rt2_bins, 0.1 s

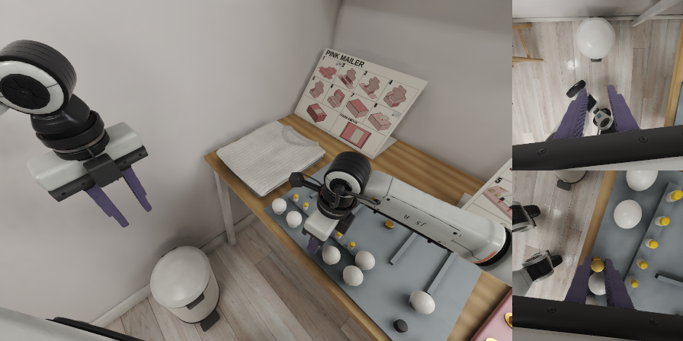R 424 -70 56, 0 0 -100, 89 -46 0, 22. L 319 303 224, 0 0 -100, 86 -51 0, 36. Base. Camera 148 19 584, 67 16 -73, 23 -97 0

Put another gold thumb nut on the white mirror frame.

0 126 123 138 128 129 131 255 128 128 128 128 128 128 184 128 128 128
